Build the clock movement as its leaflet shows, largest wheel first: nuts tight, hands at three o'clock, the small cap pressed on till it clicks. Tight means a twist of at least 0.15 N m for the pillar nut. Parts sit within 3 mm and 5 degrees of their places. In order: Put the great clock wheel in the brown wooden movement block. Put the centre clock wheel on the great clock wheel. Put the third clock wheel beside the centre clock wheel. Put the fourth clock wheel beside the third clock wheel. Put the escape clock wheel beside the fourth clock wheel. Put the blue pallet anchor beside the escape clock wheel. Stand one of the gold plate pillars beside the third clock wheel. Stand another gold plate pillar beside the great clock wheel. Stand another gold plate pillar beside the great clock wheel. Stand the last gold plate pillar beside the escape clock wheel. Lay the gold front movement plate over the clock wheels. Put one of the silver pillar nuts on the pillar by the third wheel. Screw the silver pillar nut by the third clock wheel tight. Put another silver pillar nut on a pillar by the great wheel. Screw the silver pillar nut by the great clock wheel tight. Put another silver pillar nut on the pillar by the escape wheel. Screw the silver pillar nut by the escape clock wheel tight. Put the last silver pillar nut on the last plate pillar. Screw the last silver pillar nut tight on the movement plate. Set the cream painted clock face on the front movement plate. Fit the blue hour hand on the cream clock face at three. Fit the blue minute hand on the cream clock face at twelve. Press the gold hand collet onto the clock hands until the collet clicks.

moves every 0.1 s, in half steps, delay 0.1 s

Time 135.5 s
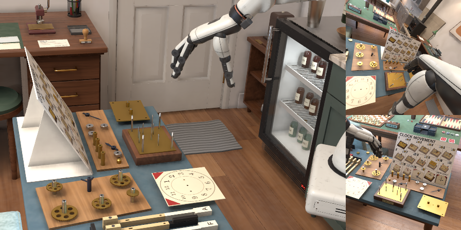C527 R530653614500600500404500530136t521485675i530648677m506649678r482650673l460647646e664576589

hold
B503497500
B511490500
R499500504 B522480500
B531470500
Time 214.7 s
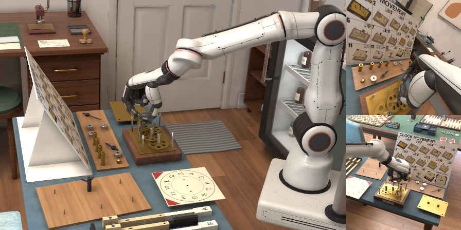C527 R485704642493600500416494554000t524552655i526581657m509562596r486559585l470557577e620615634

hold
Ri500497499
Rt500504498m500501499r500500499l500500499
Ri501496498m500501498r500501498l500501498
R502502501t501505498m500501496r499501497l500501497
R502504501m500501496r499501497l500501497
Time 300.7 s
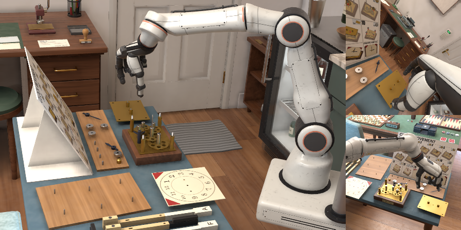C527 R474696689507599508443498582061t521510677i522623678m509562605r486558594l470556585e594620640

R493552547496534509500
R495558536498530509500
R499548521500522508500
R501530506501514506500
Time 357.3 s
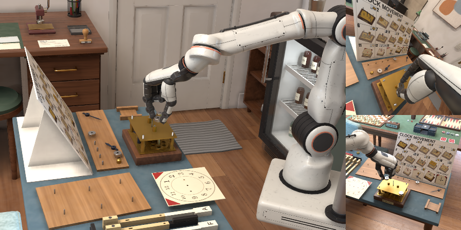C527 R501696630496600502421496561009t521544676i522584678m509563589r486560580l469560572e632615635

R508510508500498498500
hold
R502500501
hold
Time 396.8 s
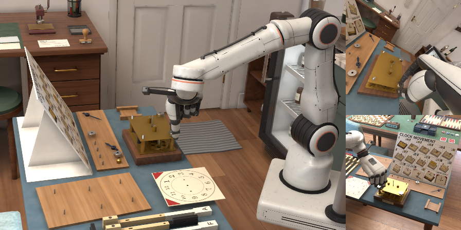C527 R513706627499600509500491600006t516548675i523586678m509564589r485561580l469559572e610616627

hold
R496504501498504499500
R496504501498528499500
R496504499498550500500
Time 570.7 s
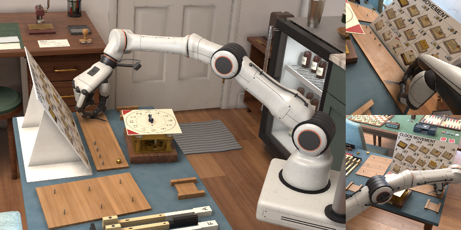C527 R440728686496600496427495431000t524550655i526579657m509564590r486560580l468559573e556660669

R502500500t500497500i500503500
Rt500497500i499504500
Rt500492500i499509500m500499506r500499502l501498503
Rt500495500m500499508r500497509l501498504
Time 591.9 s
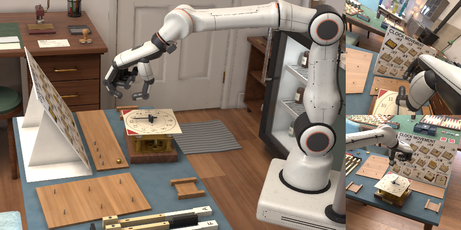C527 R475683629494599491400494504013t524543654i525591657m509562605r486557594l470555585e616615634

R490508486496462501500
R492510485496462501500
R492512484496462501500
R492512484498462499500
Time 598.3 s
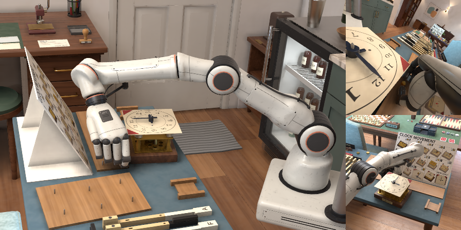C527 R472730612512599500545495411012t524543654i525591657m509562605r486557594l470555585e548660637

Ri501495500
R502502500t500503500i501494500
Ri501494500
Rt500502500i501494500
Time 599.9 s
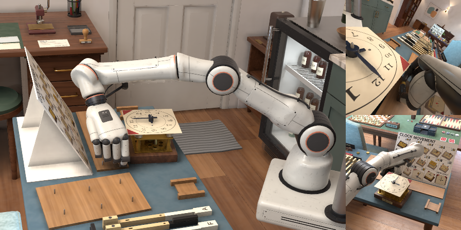C527 R472730612512599500545494411000t525549654i526580657m510562594r486558584l470558576e548660637

R502488501
R502482501
R502478501m500502498r500502498l500501499
R502482500
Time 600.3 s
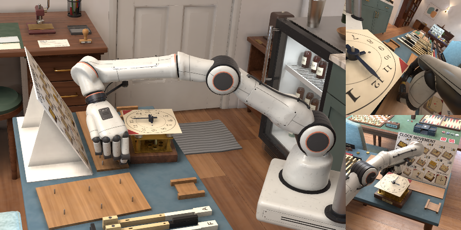C527 R472728612512599500545494411000t525549654i526580657m510563590r486559581l469559573e548660637

R502490500
hold
hold
R501488504
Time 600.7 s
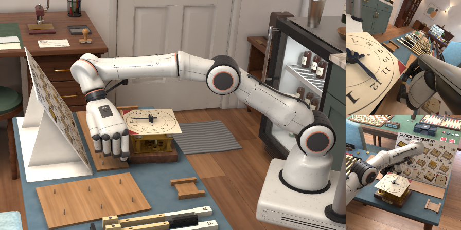C527 R472726612512599500545494411001t525549654i526580657m510564589r486560580l469560573e548660637

R500472506500504500500
R495448514500510500500
R492424518500514500500
R495410528500518500500
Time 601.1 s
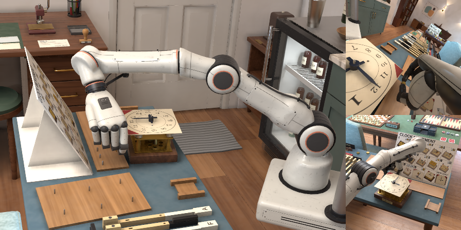C527 R471718614512599499541494409001t525549654i526580657m510564589r486560580l469560573e548659638

R500406535500522500500
R509406545500524500500
R519410553500524500500
R534426562500524500500
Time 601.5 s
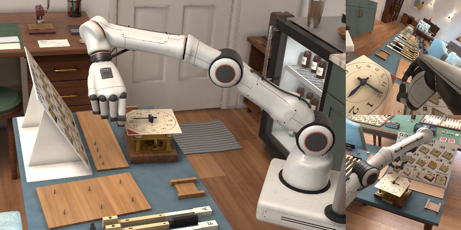C527 R471698622512599497525494403001t525549654i526580657m510564589r486560580l469560573e550656642

R548442566500524500500
R559468562500522500500
R565494556500520500500
R565518539500518498500
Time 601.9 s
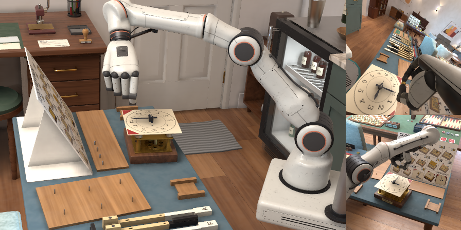C527 R481688635511599495507494400001t525549654i526580657m510564589r486560580l469560573e565640648

R562538524501516498500
R549544506502512500500
R532534496500506500500
R516516496500504500500
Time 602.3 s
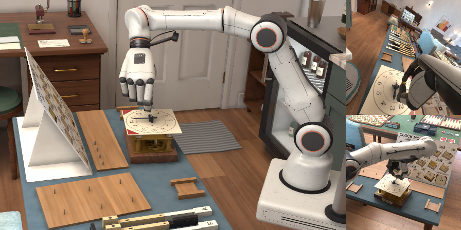C527 R493696639510599494496494400001t525549654i526580657m510564589r486560580l469560573e580628647

hold
hold
R502498500
hold
R504500501
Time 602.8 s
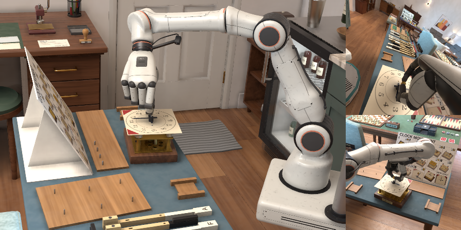C527 R494697639510599494495494400001t525549654i526580657m510564589r486560580l469560573e582627647

R505500505
R506502507
R505504505
R503506503
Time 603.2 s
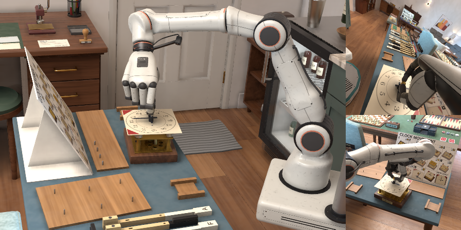C527 R494698640510599494495494400001t525549654i526580657m510564589r486560580l469560573e583626647

R502508501
R502510501
R504508499
hold
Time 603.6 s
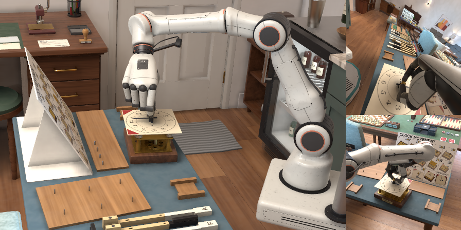C527 R494700640510599494495494400001t525549654i526580657m510564589r486560580l469560573e582627647

R502500501
hold
hold
R502502501
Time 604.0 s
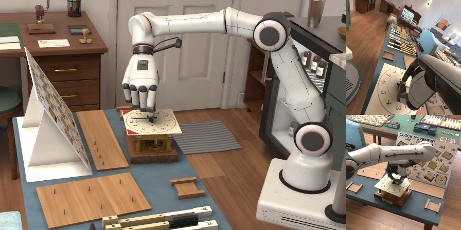C527 R494700640510599494495494400001t525550654i526580657m510564589r486560580l469560573e582627647

R502504501
hold
hold
hold
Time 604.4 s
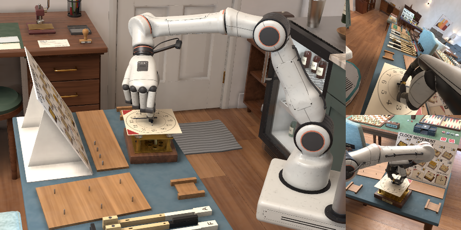C527 R494701640510599494495494400001t525550654i526580657m510564589r486560580l469560573e582627647

Rt501504498i501496498
Rt501500500i500499500
Rt500499500i500501500
Rt500498500i500501500
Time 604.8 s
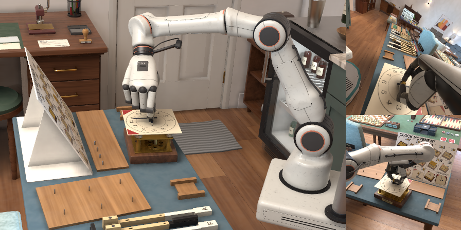C527 R494701640510599494495494400002t525549654i526581657m510564589r486560580l469560573e582627647

Rt500498500i500502500
Rt500497500i500502500
Rt500496500i499507499m500498506r500500504l501497503
Rt500498500m500497510r500498505l500498504
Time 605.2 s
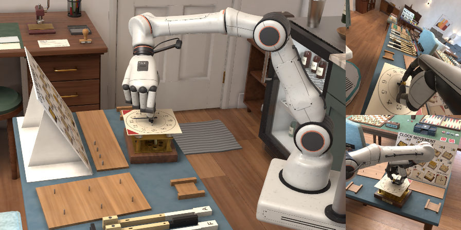C527 R494701640510599494495494400006t525546654i526583657m510564589r486560580l469560573e582627647

Ri499504499m499498512r500496506l501497508
Rm499500509r500498507l500499505
R502498500500500506500m500500503
R502500501502500518500i500499500m500500503r500500506l500500502
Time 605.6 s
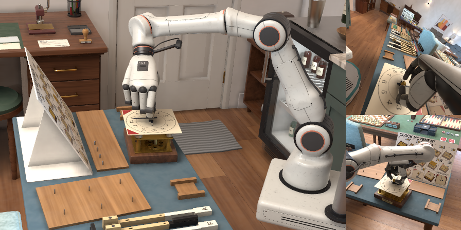C527 R494701640510599494495494400009t525545654i525589656m509561601r486557587l469556580e582627647

R504498501502500518500m500500503r500500503l501500502
R504498499500500510500r500500503l501500502
Rr500500502l501500502
Rl500500502
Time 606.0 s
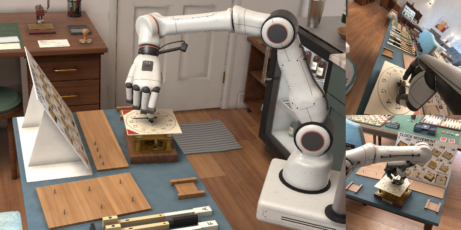C527 R494702640500600495496495400009t525545654i525589657m509561604r486557592l470556582e587624646

R502496501l500499502
Rt500505500i501495500
hold
Ri501495500
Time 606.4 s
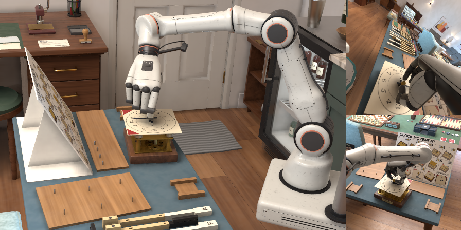C527 R494701640500600495496495400006t525547654i525586657m509561605r486557594l469555584e588624646

Rt500502500i500495500
Rt500502500i500495500
Rt500498500i500499499
Rt500503498i501496497m500500499r500501498l501500498
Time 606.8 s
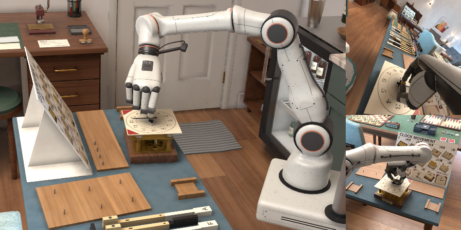C527 R494701640500600495496495400001t525550655i526582657m509561605r486557594l469555584e588624646

Rt501508495i502491494m500500496r500500496l501501496
Rt501512494i502488494m500500495r500500496
Ri502490495m500500495r500500496l501501496
Rt502512496i502489495m500500495r500500496l501501497
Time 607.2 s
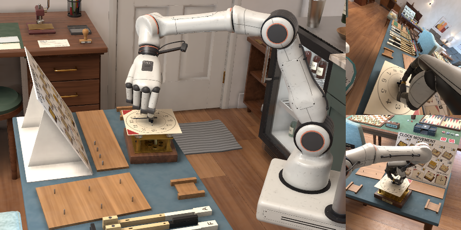C527 R494701640500600495496495400000t525550653i526581655m509562601r486557590l470556581e588624646

Rm500500496r500500496l501501497
Rt502511496m500500496r499501496l500501497
Ri502488494m500500496r499501496l500501497
hold
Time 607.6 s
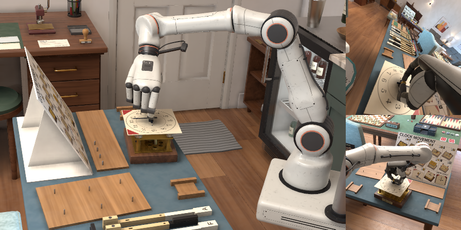C527 R494701640500600495496495400000t524551653i526581656m509562595r486557585l470558577e588624646

Rm500500496r500501496l500501497
hold
Rm500501497l500501497
Rm500502498r500502498
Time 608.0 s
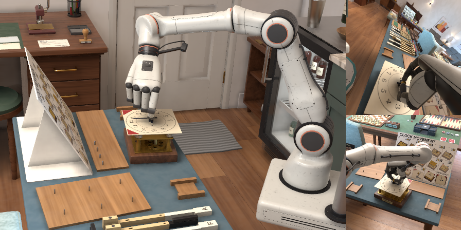C527 R494701640500600495496495400000t524551653i527581656m509562590r486558581l469559573e588624646

R502498500
hold
Rr499502499
R502498500
hold
R502500500
R502504500
R502508500
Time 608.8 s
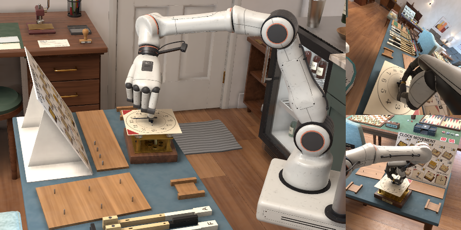C527 R494702640500600495496495400000t525551653i527581656m509564589r486561579l469559572e587624646

R502508500
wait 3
R502508500
hold
hold
R502504500t502510497i501490496
R502500500t502507498i501492497
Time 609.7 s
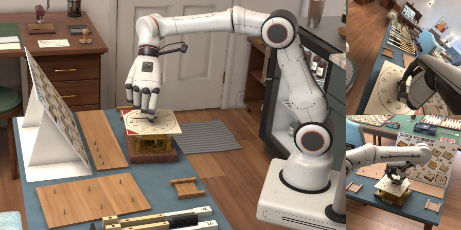C527 R494702640500600495496495400000t525551653i527580656m509564589r486561579l469559572e587624646

R502498500t501506499i500494498
Rt501505499i500495498
Rt501504499i500496499
Rt501504499i501497499
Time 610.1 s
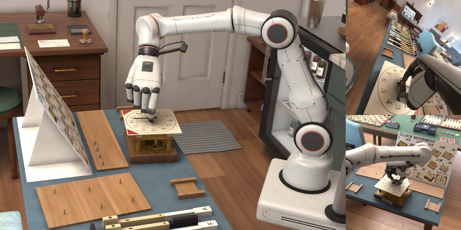C527 R494702640500600495496495400001t525550654i526580656m509564589r486561579l469559572e587624646

Rt501503499
Ri500497499l500500501
R502498501i500498499m500500501r500500501
R502496501t500503499
R500494500m500500502r500499501l501499501
Rr500499501
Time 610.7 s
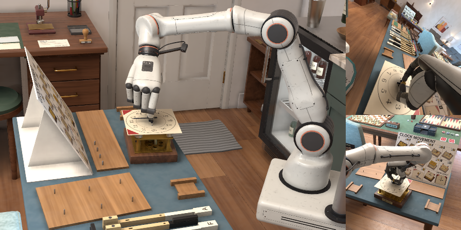C527 R494702640500600495496495400001t525550654i526581657m509564590r486561580l468559573e588624646

Rm500500502r500499502l501499502
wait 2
R502494501
R502492501
hold
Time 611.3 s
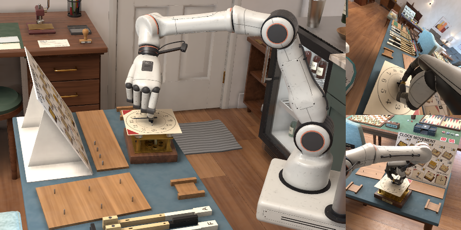C527 R494701640500600495496495400002t525550654i526581657m509564592r486560582l469558575e588624646

hold
Rt500503499i500496498l501500500
R502498500
Rt500502499i500497499
Rt500501500i500499500l500500501
Rt500499500i500501500l499500500
Rt500498500i500502500
Rt500498500i500503500
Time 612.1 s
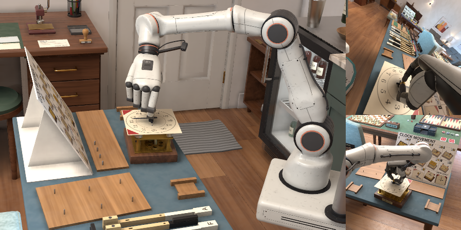C527 R494701640500600495496495400002t525549655i526582657m509564592r486560582l468558575e588624646

Rt500497500i500503500l501500500
Rt500495500i499507500m500499502r500499502l501499501
Rm500499507r500497504l501498505
Rt499497500m500499510r500496505l501499505
